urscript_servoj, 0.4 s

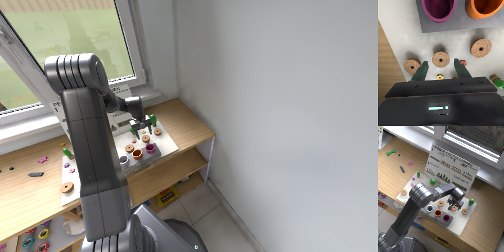R joints 38 50 78 0 52 -16, 453 -393 64, 0 0 -100, 37 93 0, 66. Torso joints 405. Base. Camera -119 -69 702, 43 -59 -69, -81 -59 0
servoj([0.6675, 0.8736, 1.3620, 0.0006, 0.9061, -0.2861])
rq_move(103)
set_torso([0.405])
set_base([0.000, 0.000, 0.0000])

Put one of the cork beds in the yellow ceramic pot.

servoj([0.6668, 0.8804, 1.3638, 0.0014, 0.8937, -0.2862])
